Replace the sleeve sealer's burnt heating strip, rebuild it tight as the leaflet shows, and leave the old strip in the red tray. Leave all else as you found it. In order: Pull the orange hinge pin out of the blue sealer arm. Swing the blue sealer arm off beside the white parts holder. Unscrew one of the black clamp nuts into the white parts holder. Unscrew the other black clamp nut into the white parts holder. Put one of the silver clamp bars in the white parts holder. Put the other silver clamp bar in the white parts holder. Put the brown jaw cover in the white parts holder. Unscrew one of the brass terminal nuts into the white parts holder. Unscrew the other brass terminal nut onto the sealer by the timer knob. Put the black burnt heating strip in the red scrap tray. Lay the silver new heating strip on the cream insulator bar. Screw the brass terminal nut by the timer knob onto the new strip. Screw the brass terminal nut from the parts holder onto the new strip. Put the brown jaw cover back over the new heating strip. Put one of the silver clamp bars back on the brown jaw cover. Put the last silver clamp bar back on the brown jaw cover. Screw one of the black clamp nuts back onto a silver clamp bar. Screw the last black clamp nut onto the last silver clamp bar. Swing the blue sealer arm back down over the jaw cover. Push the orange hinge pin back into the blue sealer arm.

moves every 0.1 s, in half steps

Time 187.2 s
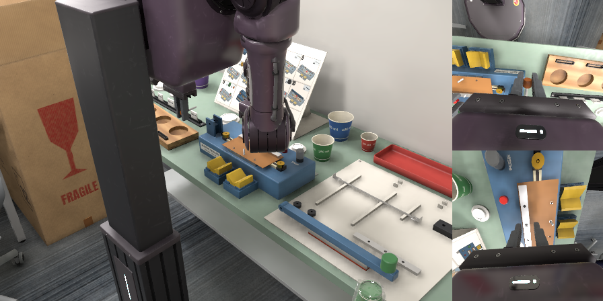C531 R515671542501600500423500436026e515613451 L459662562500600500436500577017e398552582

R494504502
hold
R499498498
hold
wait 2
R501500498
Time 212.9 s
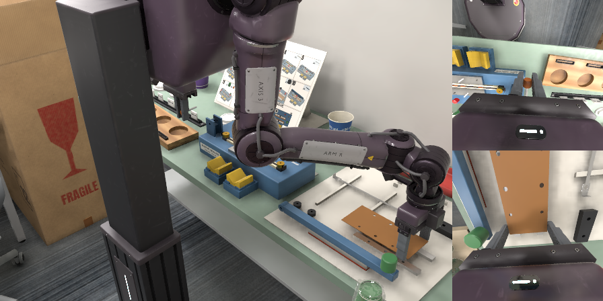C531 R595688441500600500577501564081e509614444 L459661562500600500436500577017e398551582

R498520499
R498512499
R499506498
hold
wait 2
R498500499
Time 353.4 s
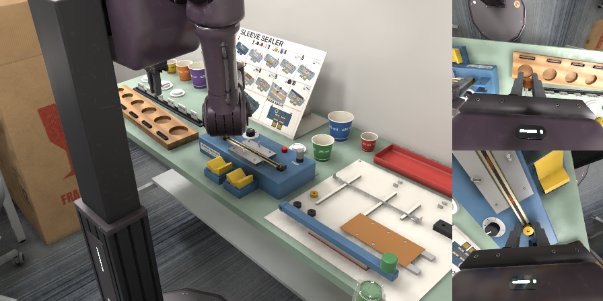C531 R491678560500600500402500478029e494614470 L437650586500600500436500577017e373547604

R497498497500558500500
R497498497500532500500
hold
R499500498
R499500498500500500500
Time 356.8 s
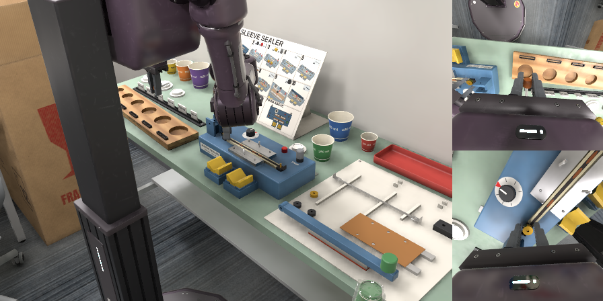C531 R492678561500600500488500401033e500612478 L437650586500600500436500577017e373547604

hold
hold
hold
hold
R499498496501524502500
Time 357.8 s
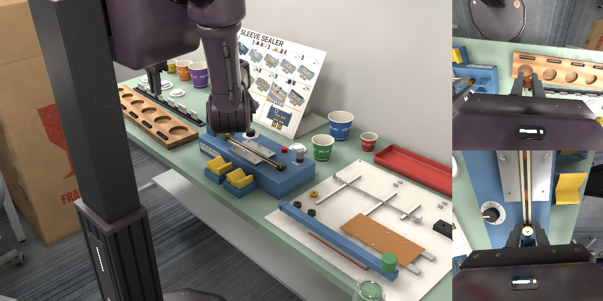C531 R491678560501600500421500439029e497613473 L437650586500600500436500577017e373547604

R497498497500592500500
R497498497502590499500
R497500497502576499500
R499500496500558500500
R499498498500532500500
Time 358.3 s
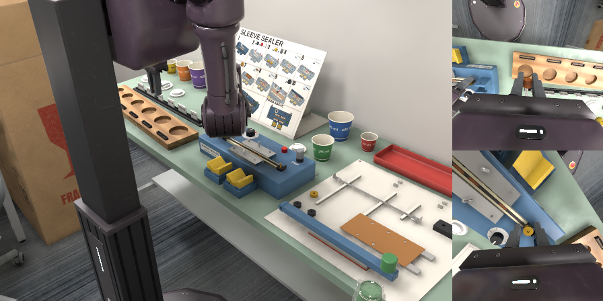C531 R491678559500600499400500504029e494614470 L437650586500600500436500577017e373547604

R499498498
hold
hold
R501498498500500500471
hold
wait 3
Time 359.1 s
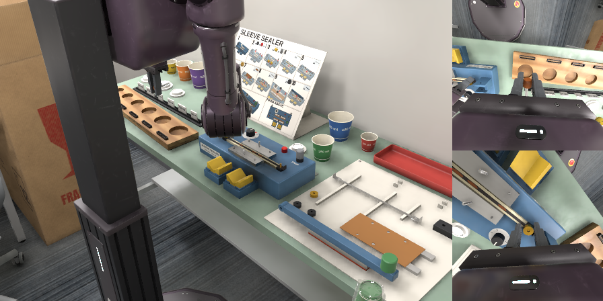C531 R491678560500600499400500506021e493614470 L437650586500600500436500577017e373547604

R501500498
hold
hold
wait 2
R501500498502480499500
R503500497502460499500
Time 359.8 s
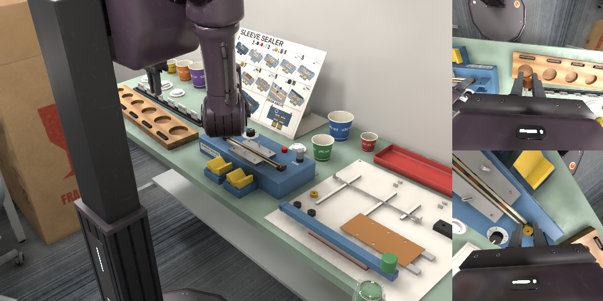C531 R491678560500600500400500495021e494614470 L437650586500600500436500577017e373547604

R503500497500442500500
R504500499500430500500
R504500499500426500500
R504500499500424500500
R502500499500424500500
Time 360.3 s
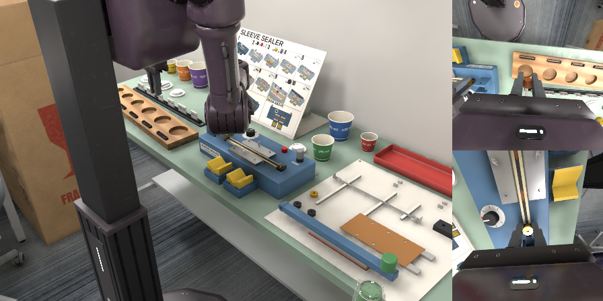C531 R492678560500600500425500434021e496613472 L437650586500600500436500577017e373547604

R502500499500424500500
R502500499500424500500
R502500501500426500500
R500500500500438500500
R500500500500452500500
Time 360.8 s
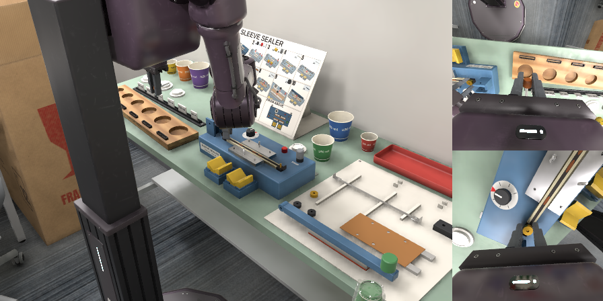C531 R492678561500600500480500402021e499612477 L437650586500600500436500577017e373547604

R500500500500472500500
hold
hold
R499500498500500500514
R499500498500500500508
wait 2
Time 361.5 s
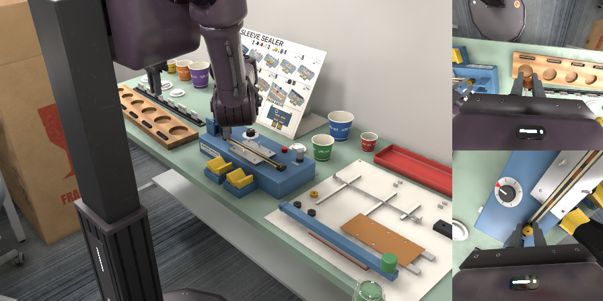C531 R492678561500600500488500401021e500612478 L437650586500600500436500577017e373547604

hold
hold
hold
hold
hold
R501498496502524499500
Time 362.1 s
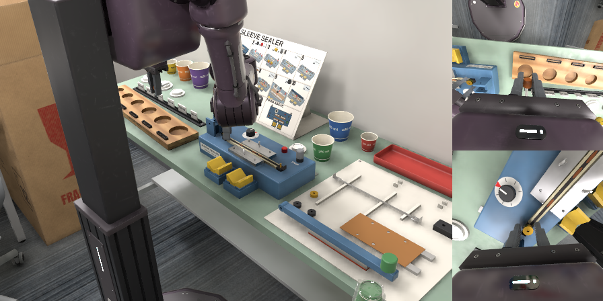C531 R492678561500600500485500401029e500612478 L437650586500600500436500577017e373547604

R501498496502550499500
R498498494500572500500
R498498492500586500500
R498498494500592500500
R496500495499592498500
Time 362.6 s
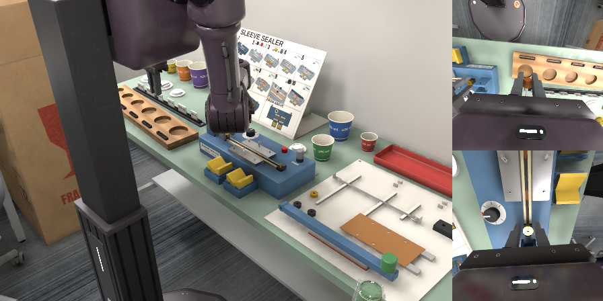C531 R492678560500600500427500432029e496613473 L437650586500600500436500577017e373547604

R496498495499592498500
R496498495502590499500
R497500497502576499500
R497500497500558500500
R499498498500532500500
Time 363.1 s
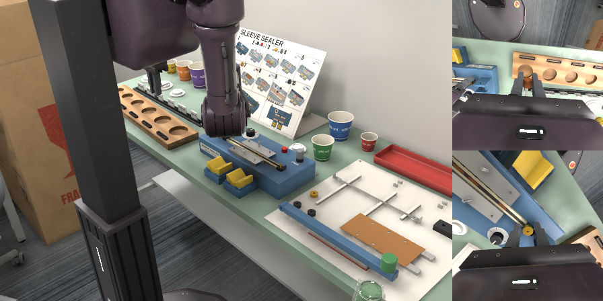C531 R491678559500600499400500504029e494614470 L437650586500600500436500577017e373547604

R499498498
hold
hold
R501498498500500500471
hold
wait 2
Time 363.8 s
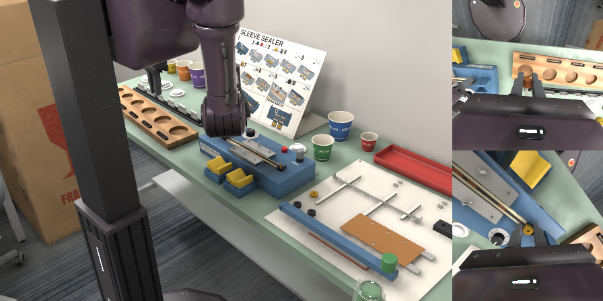C531 R491678560500600499400500506021e493614470 L437650586500600500436500577017e373547604

hold
hold
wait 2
R501500498502480499500
R501500498502460499500
R501500498500442500500
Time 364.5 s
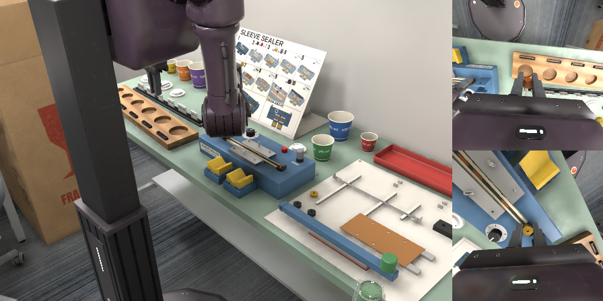C531 R491678560500600500401500485021e494614470 L437650586500600500436500577017e373547604

R503500497500430500500
R502500499500426500500
R502500499500426500500
R502500499500426500500
R502500499500424500500
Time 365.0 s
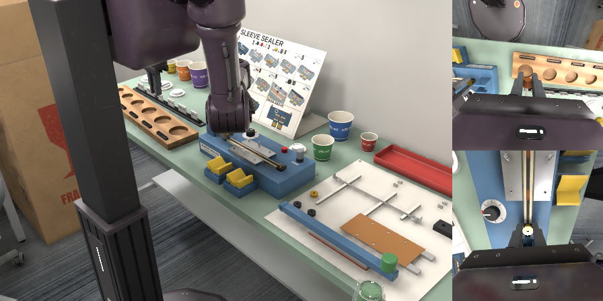C531 R492678560500600500435500424021e496613473 L437650586500600500436500577017e373547604

R502500499500424500500
R502500499500428500500
R502500499500438500500
R502500499500452500500
R501500498500474500500
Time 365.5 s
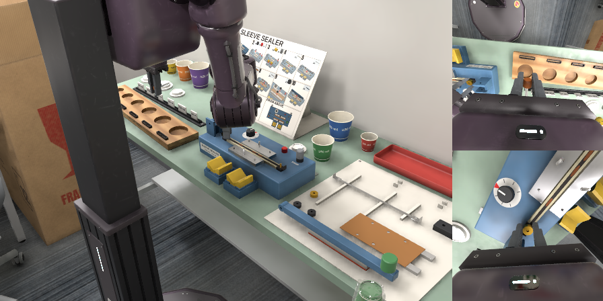C531 R492678561500600500487500401021e499612477 L436650586500600500436500577017e373547604

hold
hold
R501500498500502500514
R501500498500502500508
hold
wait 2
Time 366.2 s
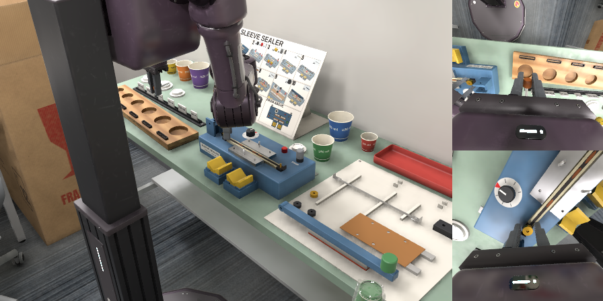C531 R492678561500600500487500401029e500612477 L437650586500600500436500577017e373547604

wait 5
R499498496
hold
hold
hold
R499498496500522500500
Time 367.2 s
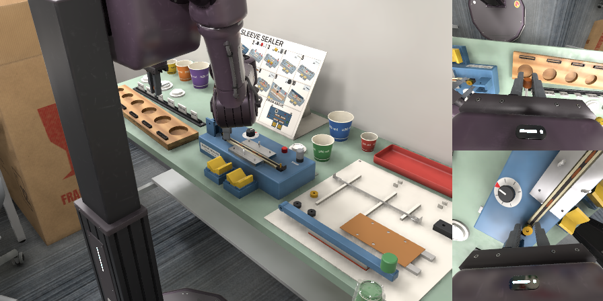C531 R492678561500600500487500401029e499612477 L437650586500600500436500577017e373547604

R499498496500550500500
R498498494502572499500
R498500494501586498500
R498500494500590500500
R498500494500592500500
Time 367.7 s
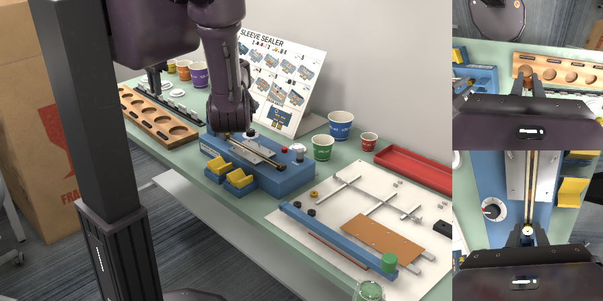C531 R492678560500600500427500432029e496613472 L437650586500600500436500577017e373547604

R496498495500592500500
R494498495500590500500
R495498497502576499500
R497498497501558498500
R499500496500532500500
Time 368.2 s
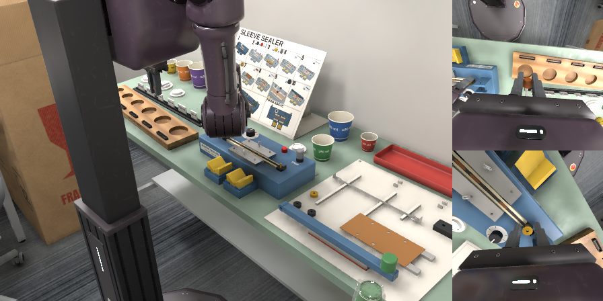C531 R491678559501600500400501501029e494614469 L437650586500600500436500577017e373547604

R499500498500510500500
hold
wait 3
R499498496500500500471
hold
hold
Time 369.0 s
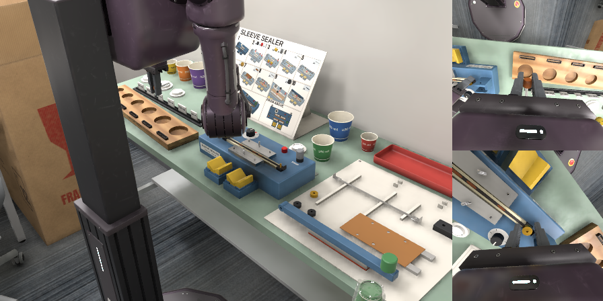C531 R490678559501600500400501506029e494614469 L437650586500600500436500577017e373547604

hold
hold
R498498499
hold
hold
R499498498500480500500
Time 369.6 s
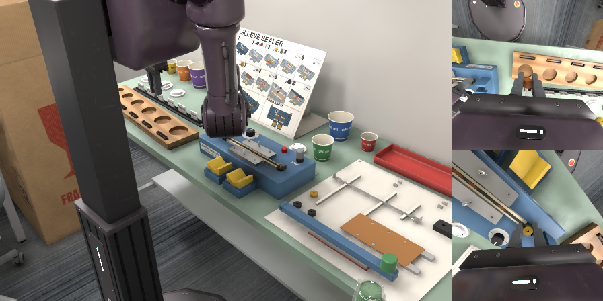C531 R491678559501600500400501506021e494614470 L437650586500600500436500577017e373547604

R501498498500458500500
R502498499500442500500
R502498499500430500500
R502498499501426502500
R500498500501426502500
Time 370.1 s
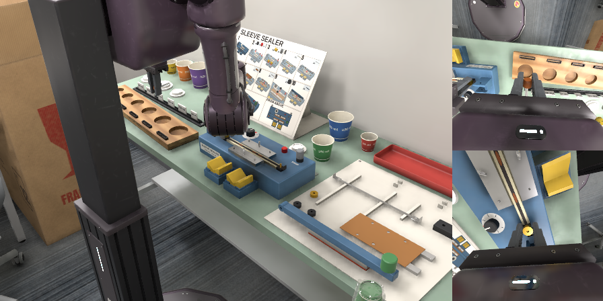C531 R491678560500600499412500452021e495614471 L437650586500600500436500577017e373547604

R500498500502426499500
R500498500502424499500
R500498500500424500500
R500498500500428500500
R498498501500438500500
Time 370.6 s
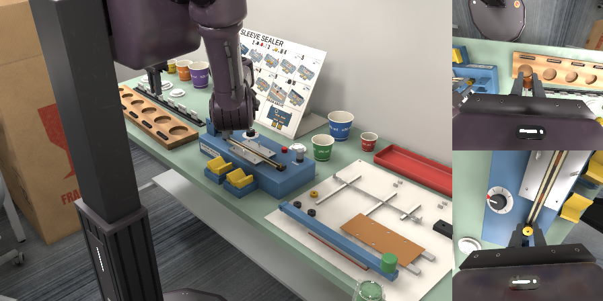C531 R492678560501600500465500406021e498613475 L437650586500600500436500577017e373547604

R498498501500452500500
R498498499501474502500
R498498499501492502500
hold
hold
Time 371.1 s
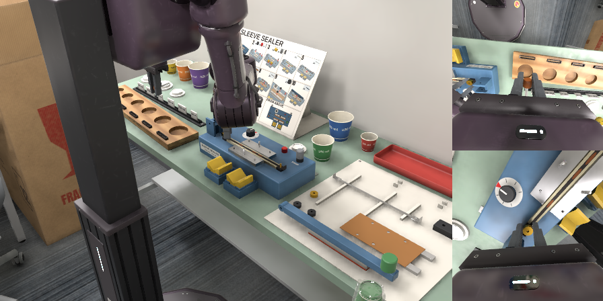C531 R492678561501600500488500401021e500612477 L437650586500600500436500577017e373547604

R498498499500502500515
R498498499500502500508
hold
hold
hold
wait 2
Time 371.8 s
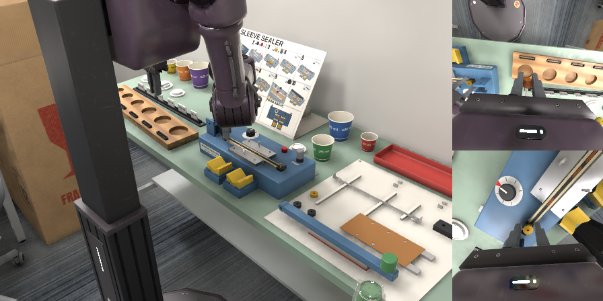C531 R491677561501600500488500401029e499612477 L436650586500600500436500577017e373547604

hold
hold
R501500496
hold
R501498498
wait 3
